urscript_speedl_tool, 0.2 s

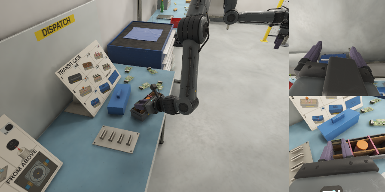R -30 624 687, -69 48 54, 62 1 79, 30. L 954 531 1223, 0 100 0, -50 0 -86, 94. Base. Camera 708, 0 64 77, 100 1 0

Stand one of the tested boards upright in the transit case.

speedl(in_tool([0.010, -0.001, 0.008, 0.05, -0.09, 0.01]), a=5) # right
rq_move(190) # right
speedl(in_tool([0.000, 0.000, 0.000, 0.00, 0.00, 0.00]), a=5) # left
rq_move(0) # left
set_base([0.000, 0.000, 0.00])
